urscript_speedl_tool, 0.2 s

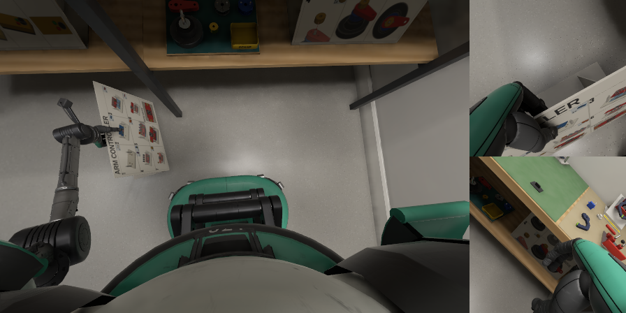R 440 88 162, 0 100 0, -27 0 96, 51, tips 15 14 124, 24 80 125, 7 80 125, -10 40 66, -21 39 59. L -487 706 176, 40 84 36, 85 -49 20, 0, tips 15 -38 124, 21 -50 125, 5 -51 125, -12 -51 121, -26 -48 109. Base. Head -6 56. Camera 961, 5 99 9, 100 -5 0

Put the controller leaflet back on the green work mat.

speedl(in_tool([0.000, 0.000, 0.000, 0.00, 0.00, 0.00]), a=5) # right
rq_move(120) # right
set_thumb([0.000, 0.000, 0.000]) # right
set_index([0.000, 0.000, 0.000]) # right
set_middle([0.000, 0.000, 0.000]) # right
set_ring([0.000, 0.000, 0.000]) # right
set_little([0.000, 0.000, 0.000]) # right
speedl(in_tool([-0.070, -0.031, -0.139, -0.08, -0.16, 0.24]), a=5) # left
rq_move(255) # left
set_thumb([0.000, 0.000, 0.000]) # left
set_index([0.000, 0.000, 0.000]) # left
set_middle([0.000, 0.000, 0.000]) # left
set_ring([0.000, 0.000, 0.000]) # left
set_little([0.000, 0.000, 0.000]) # left
set_base([0.000, 0.000, 0.00])
set_head([0.00, 0.00])
